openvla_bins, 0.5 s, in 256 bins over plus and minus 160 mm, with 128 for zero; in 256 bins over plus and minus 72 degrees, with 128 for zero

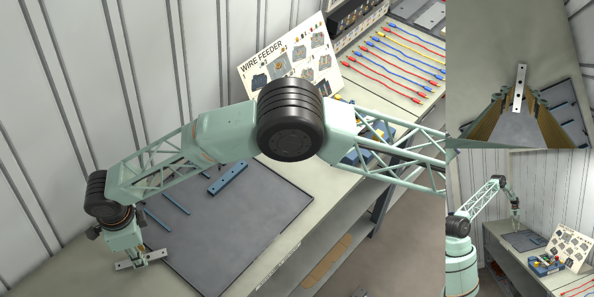R -234 295 1436, 10 57 82, -26 -78 57, 36. Base. Camera 2099, -3 -65 -76

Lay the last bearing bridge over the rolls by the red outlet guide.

129 133 134 128 128 128 53 128 128 128
